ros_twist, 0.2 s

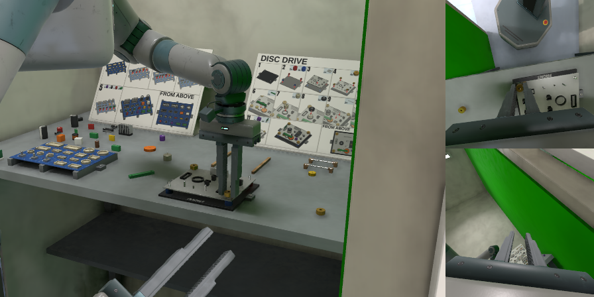R 220 -215 169, 81 36 46, 59 -43 -69, 30. L 412 247 42, 0 0 -100, -70 72 0, 19. Base. Camera 23 -802 512, 32 89 -31, 94 -33 1

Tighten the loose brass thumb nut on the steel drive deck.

right_twist: {linear: {x: 0.000, y: 0.000, z: 0.000}, angular: {x: 0.00, y: 0.00, z: 0.00}}
right_gripper: {position: 0.030}
left_twist: {linear: {x: -0.001, y: 0.001, z: 0.005}, angular: {x: 0.00, y: 0.00, z: -2.22}}
left_gripper: {position: 0.000}
cmd_vel: {linear: {x: 0.000, y: 0.000}, angular: {z: 0.00}}
